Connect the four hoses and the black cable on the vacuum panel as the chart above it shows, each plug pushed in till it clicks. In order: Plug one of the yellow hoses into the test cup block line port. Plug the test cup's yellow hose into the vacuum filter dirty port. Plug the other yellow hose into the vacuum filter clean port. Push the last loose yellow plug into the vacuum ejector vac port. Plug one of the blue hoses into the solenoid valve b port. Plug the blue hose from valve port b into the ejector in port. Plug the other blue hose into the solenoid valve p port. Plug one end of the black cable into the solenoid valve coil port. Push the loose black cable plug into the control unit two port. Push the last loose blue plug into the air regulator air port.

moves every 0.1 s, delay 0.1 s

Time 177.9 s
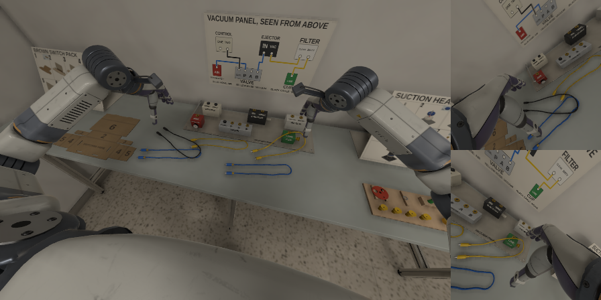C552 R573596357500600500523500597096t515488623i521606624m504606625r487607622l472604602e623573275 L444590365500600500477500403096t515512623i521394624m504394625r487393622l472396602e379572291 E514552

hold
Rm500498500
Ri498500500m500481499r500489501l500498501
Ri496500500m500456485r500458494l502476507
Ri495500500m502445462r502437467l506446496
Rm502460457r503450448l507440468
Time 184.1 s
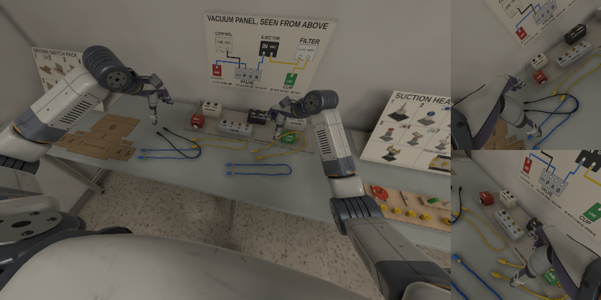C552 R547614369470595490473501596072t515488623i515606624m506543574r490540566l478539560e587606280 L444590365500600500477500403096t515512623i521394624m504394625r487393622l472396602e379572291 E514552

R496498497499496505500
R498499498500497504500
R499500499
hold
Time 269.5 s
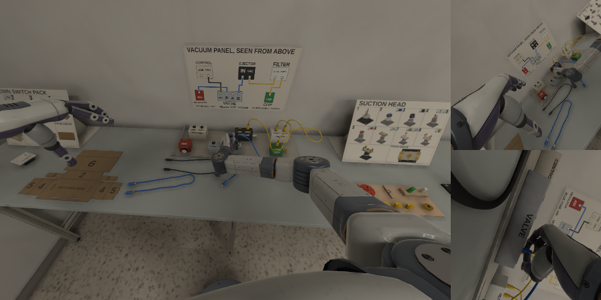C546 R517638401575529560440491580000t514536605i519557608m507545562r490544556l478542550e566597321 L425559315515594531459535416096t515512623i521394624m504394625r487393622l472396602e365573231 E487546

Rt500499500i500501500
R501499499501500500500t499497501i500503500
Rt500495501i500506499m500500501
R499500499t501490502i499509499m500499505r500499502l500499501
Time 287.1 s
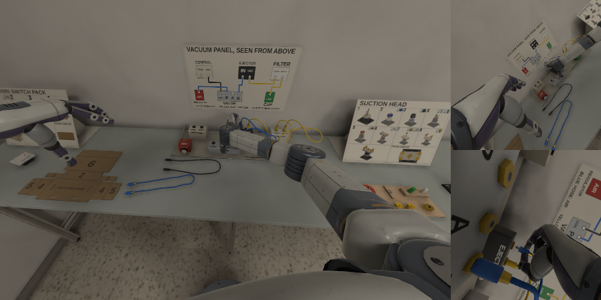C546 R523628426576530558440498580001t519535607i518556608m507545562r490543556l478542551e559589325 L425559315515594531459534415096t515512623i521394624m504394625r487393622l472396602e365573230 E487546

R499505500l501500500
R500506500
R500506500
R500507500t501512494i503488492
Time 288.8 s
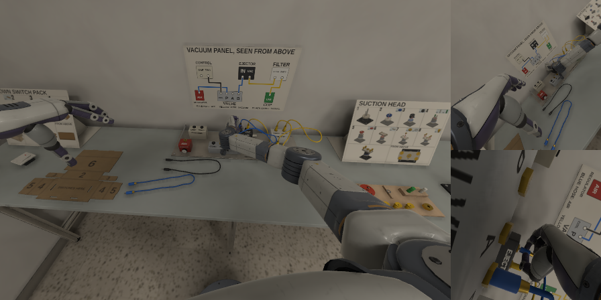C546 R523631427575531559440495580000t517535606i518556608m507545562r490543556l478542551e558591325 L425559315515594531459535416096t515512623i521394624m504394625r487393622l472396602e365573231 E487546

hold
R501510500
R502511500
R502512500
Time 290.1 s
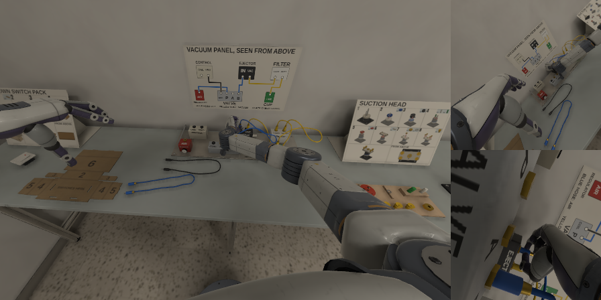C546 R522632426575532559439495579000t517535606i518556608m507545562r490543556l478542551e558591324 L425559315515594531459535415096t515512623i521394624m504394625r487393622l472396602e365573231 E487546

R502500499t499495500i499505500
R500500499t500491500i499510499m500499505r500498503l500498504
R495500496t501494501i499510499m500499506r500499503l500499503
R488498491t501498500i499505499m500500506r500498506l501498505
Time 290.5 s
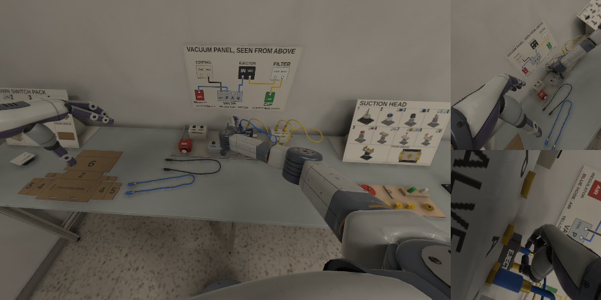C546 R522632426575531558440496580012t516528606i517565608m507544565r490542558l478540553e558592324 L425559315515594531459535415096t515512623i521394624m504394625r487393622l472396602e365573230 E487546

R478493484t501501500i500499500m500500506r500499504l501499503
R471486478m500500506
R465476474r500500502l500500502
R465467474
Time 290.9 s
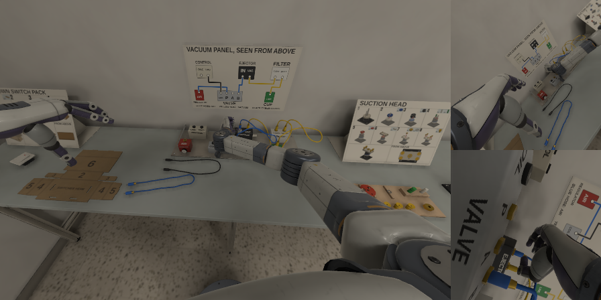C546 R513628418575531559439496579012t517527607i517566608m507544573r490541562l479539556e556592323 L425559315515594531459535415096t515512623i521394624m504394625r487393622l472396602e365573231 E487546

R467458476r500500502l500500502e491487506
R471455478r500500502l500500502e490485507
R478461484e491486506
R485472489r500499501
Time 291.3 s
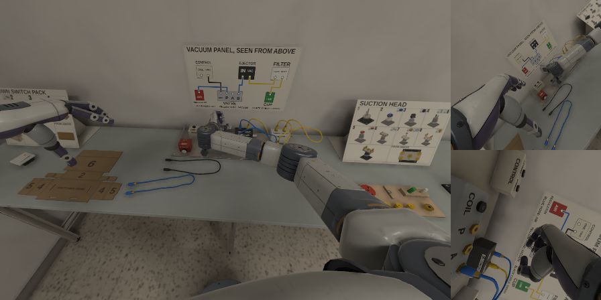C546 R500611408574532559439496579012t517528607i517566608m507544574r490541565l478539559e553587326 L425559315515594531459535415096t515512623i521394624m504394625r487393622l472396602e365573230 E487546

R493484495r500499501
hold
hold
hold
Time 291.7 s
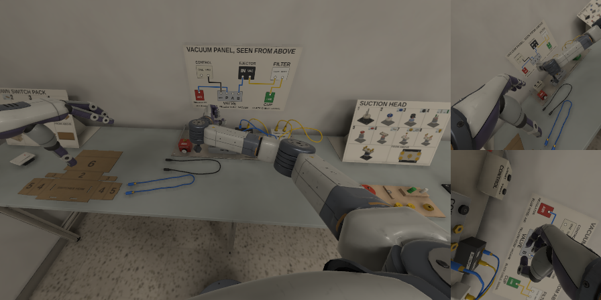C546 R497605406575532558440496580012t517528607i517566608m507544574r490540566l478539559e552586326 L425559315515594531459534415096t515512623i521394624m504394625r487393622l472396602e365573230 E487546

hold
B500500504
B500500517
B500500535
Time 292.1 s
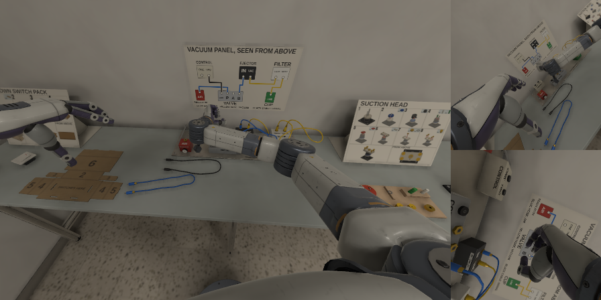C546 R497605406575532558440496580012t517528607i517566608m507544574r490540566l478539559e552586326 L425559315515594531459534415096t515512623i521394624m504394625r487393622l472396602e365573231 E487546

B500500550
B500500560
B500500563
B500500560
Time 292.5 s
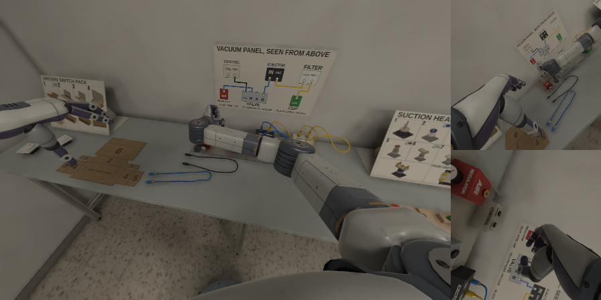C546 R497605406575531558440496580012t517528607i517566608m507544574r490540566l478539559e554586325 L425559315515594531459535415096t515512623i521394624m504394625r487393622l472396602e366573234 E487546

B500500551
B500500536
B500500518
hold
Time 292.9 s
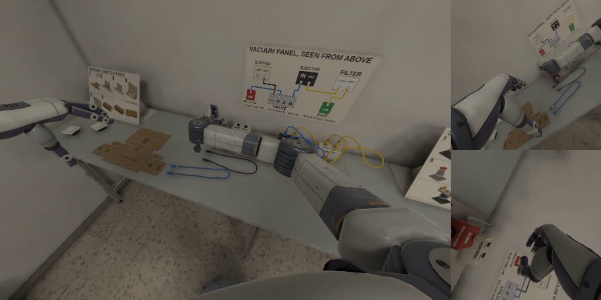C546 R497605406575531558440496580012t517528607i517566608m507544574r490540566l478539559e552586327 L425559315515594531459535416096t515512623i521394624m504394625r487393622l472396602e366573231 E487546

hold
hold
R500500500
hold
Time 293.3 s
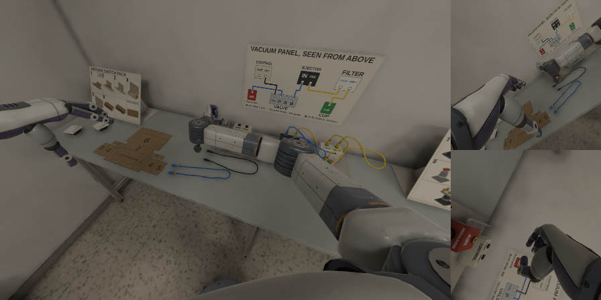C546 R497605406575531558440496580012t517528607i517566608m507544574r490540566l478539559e551586326 L425559315515594531459534415096t515512623i521394624m504394625r487393622l472396602e365573230 E487546

hold
hold
hold
R494500496497502504500
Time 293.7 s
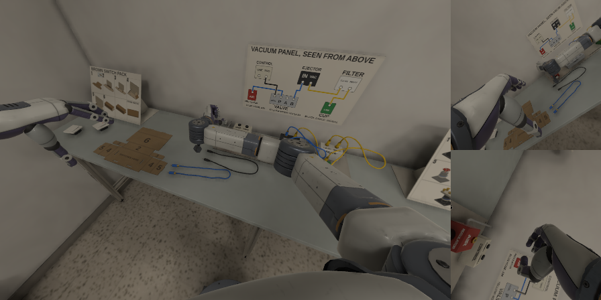C546 R497605406575531558440496580012t517528607i517566608m507544574r490540566l478539559e552586326 L425559315515594531459535415096t515512623i521394624m504394625r487393622l472396602e365573230 E487546

R486499491494505509500
R477500485490507514500
R473503482488509517500
R471505481488510519500
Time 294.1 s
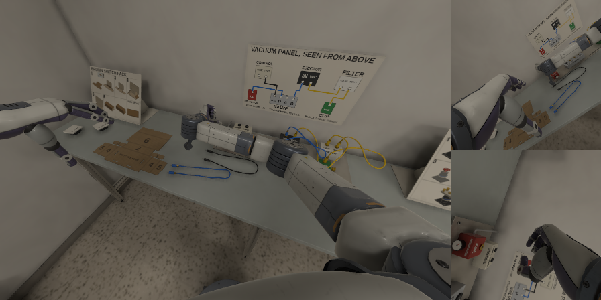C546 R491606401573548549446496584012t517528607i517566608m507544574r490540566l478539559e546586326 L425559315515594531459534415096t515512623i521394624m504394625r487393622l472396602e365573230 E487546

R472507481489510521500
R473509482490510521500
R474510482490510521500
R474511482491510521500e485502494
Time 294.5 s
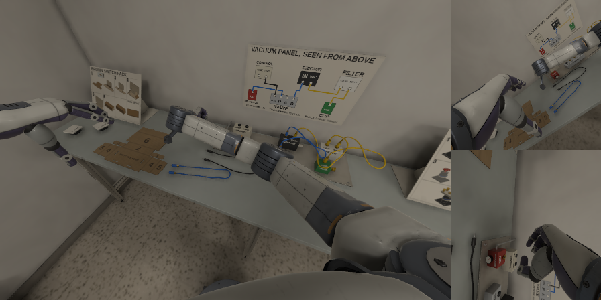C546 R479610393561574529460497592012t517528607i517566608m507544574r490540566l478539559e535587323 L425559315515594531459534415096t515512623i521394624m504394625r487393622l472396602e365573230 E487546

R474513482492510522500e492499498
R476514483493510522500e498498500
R477515483493509522500e502500501
R477516483494509523500e504505499
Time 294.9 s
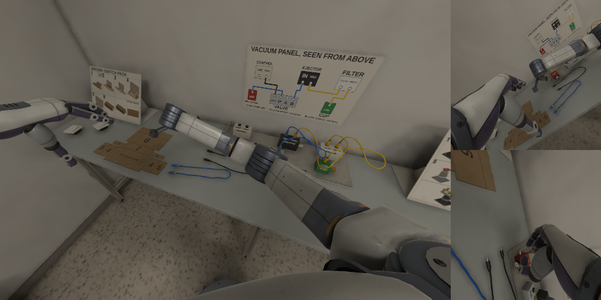C546 R467616384537592512475498597012t517528607i517566608m507544574r490540566l478539559e531587322 L425559315515594531459534415096t515512623i521394624m504394625r487393622l472396602e365573230 E487546

R478518483495510523500e503514494
R478520483496510523500e503522489
R479522484497510523500e504526486
R480524485498510523500
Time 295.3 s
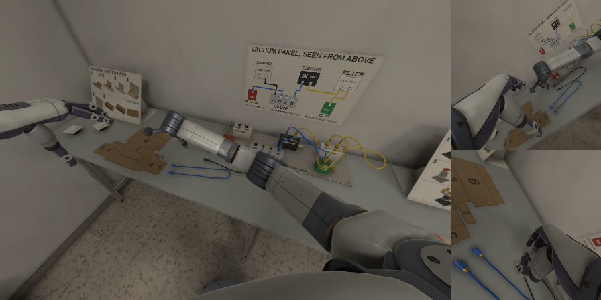C546 R456626376502600501491499600012t517528607i517566608m507544574r490540566l478539559e532595318 L425559315515594531459535415096t515512623i521394624m504394625r487393622l472396602e365573230 E487546

R482525485498510523500
R484528486499509523500
R486529489501509522500
R490529492501507516500
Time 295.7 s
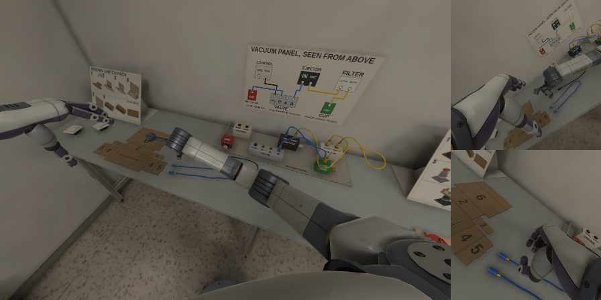C546 R448635371473596501503500600012t517528607i517566608m507544574r490540566l478539559e534604312 L425559315515594531459535415096t515512623i521394624m504394625r487393622l472396602e365573230 E487546

R493524496500503508500
R496514498
hold
R500500500501500500500
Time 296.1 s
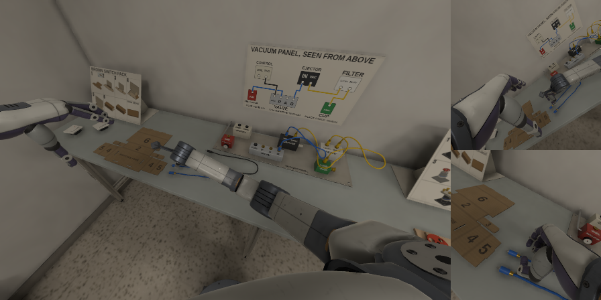C546 R445643369463593502508501600012t517528607i517566608m507544574r490540566l478539559e536611306 L425559315515594531459534415096t515512623i521394624m504394625r487393622l472396602e365573230 E487546

hold
hold
R496506501t500501500e499495506
R491513503500501500500e496490509
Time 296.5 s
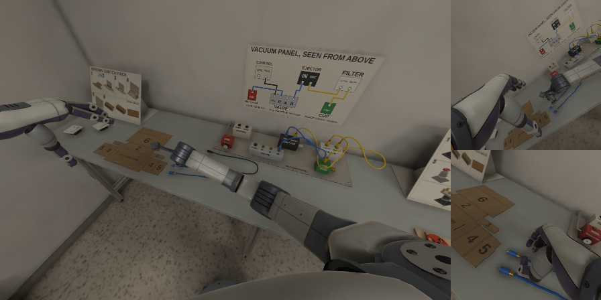C546 R445643369463593503508500600012t517528607i517566608m507544574r490540566l478539559e536611306 L425559315515594531459535415096t515512623i521394624m504394625r487393622l472396602e365573230 E487546

R489516505e493489509
R490516503500501500500e492490506
R492515502e493492505
R494512502e495494503
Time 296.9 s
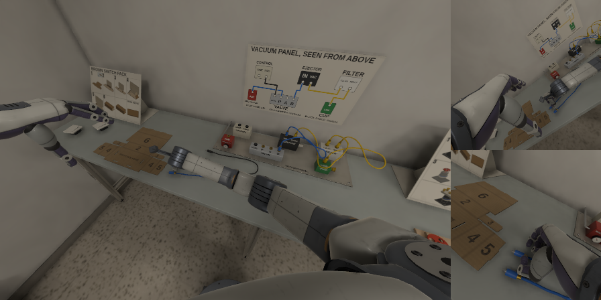C546 R441650370463593504509500600011t517528607i517566608m507544574r490540566l478539559e534607309 L425559315515594531459534415096t515512623i521394624m504394625r487393622l472396602e366573230 E487546

R497509503e497495503
R500506505e499494504
R501505504e500495504
R501506502e501497503
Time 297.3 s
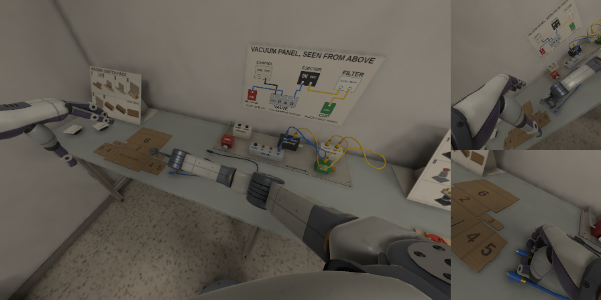C546 R440654372463593504509500600011t517528607i517566608m507544574r490540566l478539559e532604311 L425559315515594531459534415096t515512623i521394624m504394625r487393622l472396602e365573230 E487546

R500505500e500499502
hold
hold
Rt500504500i500495500
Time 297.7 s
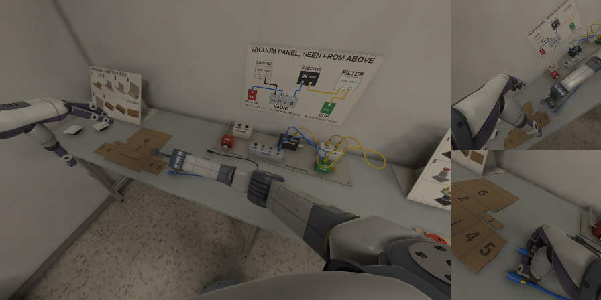C546 R440654372463593504509500600011t517529606i517566608m507544574r490540566l478539559e532604312 L425559315515594531459535415096t515512623i521394624m504394625r487393622l472396602e365573231 E487546

hold
Ri500495500e501497503
Ri501495500
Rt500501501
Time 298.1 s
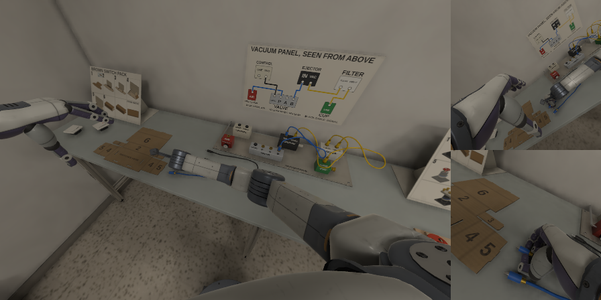C546 R440654372463593504509499600005t518532606i518561608m507544574r490540566l478539559e532603312 L425559315515594531459535415096t515512623i521394624m504394625r487393622l472396602e365573231 E487546

Rt500502500i501495500
Rt500501500i500498499
Rt500508496i501492495m500500498r500501498l501500498
Rt502515492i503487491m500500497r500500497
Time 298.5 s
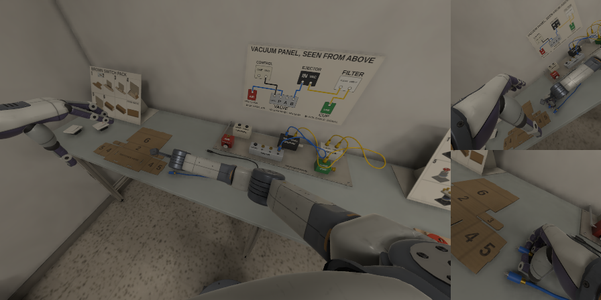C546 R440654372463593504509500600002t518533606i519558607m507544574r490540566l478539559e532603313 L425559315515594531459535415096t515512623i521394624m504394625r487393622l472396602e365573231 E487546

Rt502516491i503485491m500500497l501500497
Rt502517491i503484491m500500497r500500497
Rm500500497r500500497l501500498
Rm500500497l500500498e501496503
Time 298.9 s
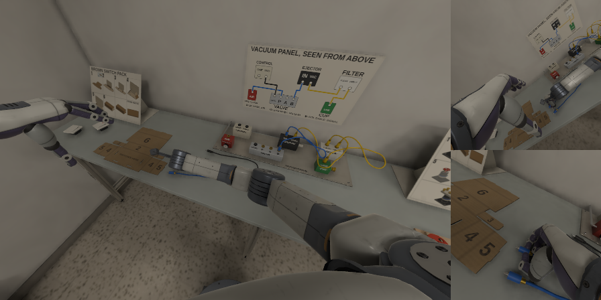C546 R440654372463593504509500600000t518535605i519556607m507544570r491540562l479539556e532603313 L425559315515594531459535415096t515512623i521394624m504394625r487393622l472396602e365573231 E487546

Rm500500497r500500497l500500498
hold
Rm500500497r499500497l500501498
R500501500
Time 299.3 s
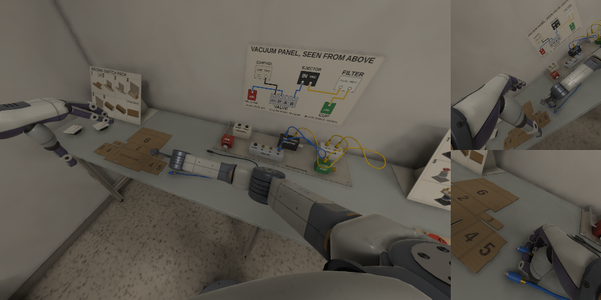C546 R440654372463593504509499600000t518535605i519556607m507544566r491540559l479539554e532602313 L425559315515594531459535415096t515512623i521394624m504394625r487393622l472396602e365573231 E487546

R500497500m500500497r500501498l500501498
R500493500
R500487500t501515492i502486491m500501498l500501499
R500484500t501510495i501490494r499501499l500501499
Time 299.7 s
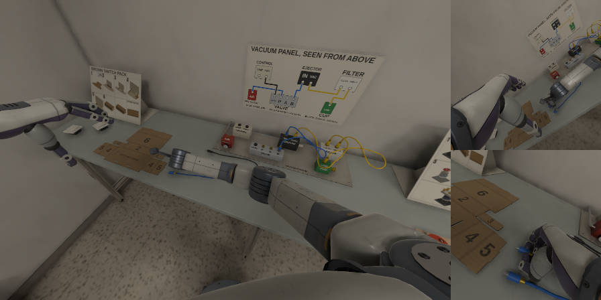C546 R440652372463593504509500600000t518535605i519556607m507544563r491541557l478541552e533601314 L425559315515594531459534415096t515512623i521394624m504394625r487393622l472396602e365573230 E487546

R500482500t501507497i501493496
R500483500r499501499l500501499
R500489500r500502499
hold
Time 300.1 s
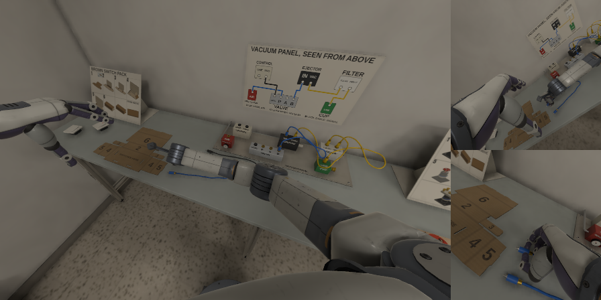C546 R440646372463593504509500600001t517535606i519557608m507545562r490542556l478542551e534600315 L425559315515594531459535415096t515512623i521394624m504394625r487393622l472396602e365573230 E487546

hold
hold
R509488502499499494500t502510495i501490495
R520476505499497487500e507481514
R535469509499495480500t502513493i501488493e513475519
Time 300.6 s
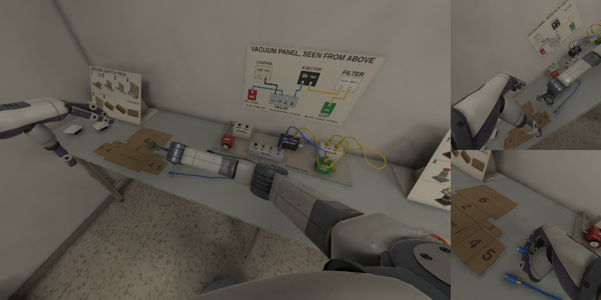C546 R442644372466594503509500600001t517535606i520557608m507545562r490543555l478542550e534599316 L425559315515594531459534415096t515512623i521394624m504394625r487393622l472396602e365573230 E487546

R548471510499494475500t502515492i502486491e518474519
R555474510500494473500t503518490i501483489e521475517
R557478511501494473500t504520488i500482488e523476515
R558483511501494473500t505522486i503480486
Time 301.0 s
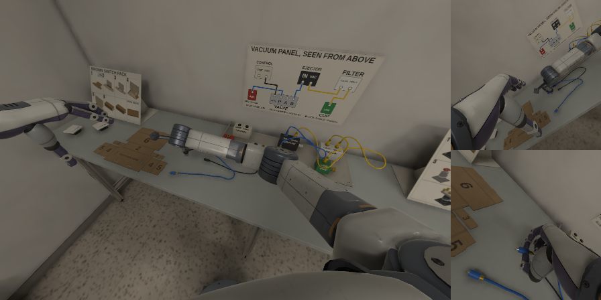C546 R460632376497600502501498600000t517535606i520556607m507545562r490543555l478542550e541588324 L425559315515594531459535415096t515512623i521394624m504394625r487393622l472396602e365573230 E487546

R560486512501494473500t505524484i505478484
R561489511502494473500
R561492511503494473500e528483507
R560495511503494474500
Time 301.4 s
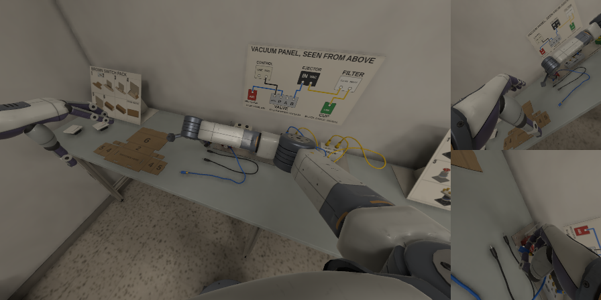C546 R490625382538592508490496599000t518536606i519556608m507545562r490543555l478542550e555580329 L425559315515594531459535415096t515512623i521394624m504394625r487393622l472396602e365573230 E487546

R561496512504494474500t503521486i504480486
R561499511505494474500t503521487
R561501511506494474500t502517490i503484490m500501499r500501499
R562505511507494474500t502512494i502488493l500500499e532492497
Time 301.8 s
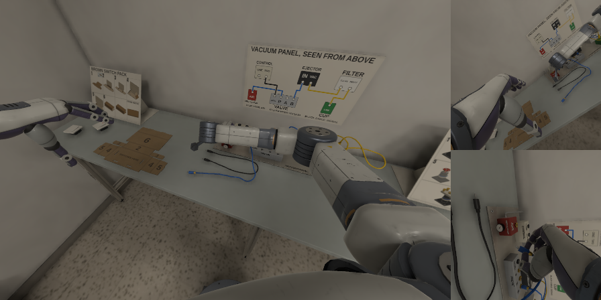C546 R513623387565574517480495598000t518536606i519556608m507545562r490543555l478542550e565576329 L425559315515594531459535415096t515512623i521394624m504394625r487393622l472396602e365573230 E487546

R562509511507494475500t502511495i502489494e531494495
R560514511508495476500t502511494l501500500e528499493
R556520510507495478500i500489493m500499501r500500501e523504492
R541520508505497486500i496489492e516506493
